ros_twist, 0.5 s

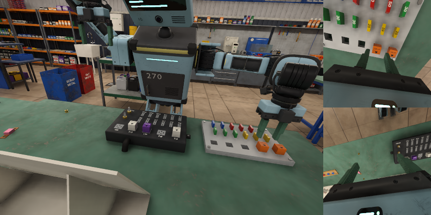R 350 -253 334, 0 0 -100, 0 100 0, 110. L 502 440 83, 0 0 -100, 0 100 0, 42. Base. Camera 969 126 371, -89 -12 -44, -17 98 6

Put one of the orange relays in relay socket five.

right_twist: {linear: {x: 0.000, y: 0.000, z: 0.000}, angular: {x: 0.00, y: 0.00, z: 0.00}}
right_gripper: {position: 0.110}
left_twist: {linear: {x: 0.004, y: 0.000, z: -0.033}, angular: {x: -0.01, y: 0.00, z: 0.00}}
left_gripper: {position: 0.038}
cmd_vel: {linear: {x: 0.000, y: 0.000}, angular: {z: 0.000}}
